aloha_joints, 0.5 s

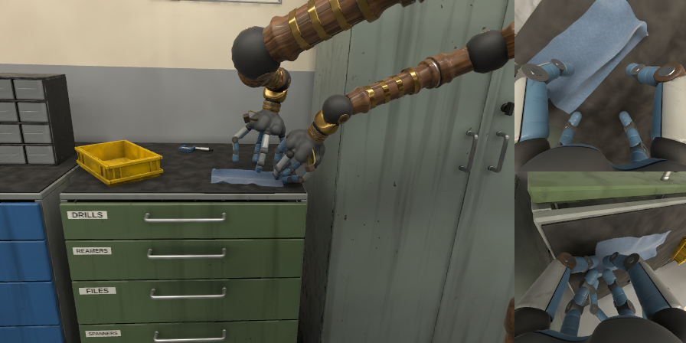R joints -26 68 -103 63 38 -48 70, 563 487 977, 41 44 -80, 57 56 60, 19, tips 0 -19 178, 20 0 179, 0 20 179, -19 0 179. L joints 66 65 -96 82 55 -90 -70, 659 561 985, -9 22 -97, 1 98 22, 129, tips 0 75 179, 75 0 179, -1 -74 179, -74 0 179. Torso joints 560. Camera -518 647 1344, 95 -7 -31, -6 -100 3
[1.147, 1.130, -1.671, 1.425, 0.958, -1.573, -1.226, 0.66, 0.000, 0.075, 0.179, 0.075, 0.000, 0.179, -0.001, -0.074, 0.179, -0.074, 0.000, 0.179, -0.453, 1.191, -1.804, 1.105, 0.671, -0.842, 1.217, 0.10, 0.000, -0.019, 0.178, 0.020, 0.000, 0.179, 0.000, 0.020, 0.179, -0.019, 0.000, 0.179, 0.560]

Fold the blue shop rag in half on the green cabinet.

[1.204, 1.144, -1.667, 1.517, 0.964, -1.618, -1.210, 0.67, 0.000, 0.075, 0.179, 0.075, 0.000, 0.179, 0.000, -0.075, 0.178, -0.075, 0.000, 0.179, -0.455, 1.188, -1.805, 1.101, 0.671, -0.840, 1.217, 0.14, 0.000, -0.028, 0.183, 0.020, 0.000, 0.179, 0.000, 0.020, 0.179, -0.020, 0.000, 0.179, 0.560]
